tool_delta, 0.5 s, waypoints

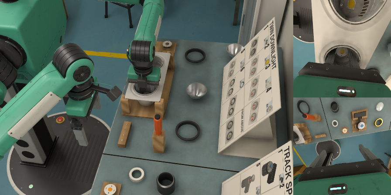R -194 750 598, 0 100 0, -19 0 -98, 110. L -66 1021 944, 0 100 0, 98 0 -20, 42. Base. Camera 1868, -5 74 67, 100 6 0

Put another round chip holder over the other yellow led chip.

R500500500 L499500493500499500500 B500500499
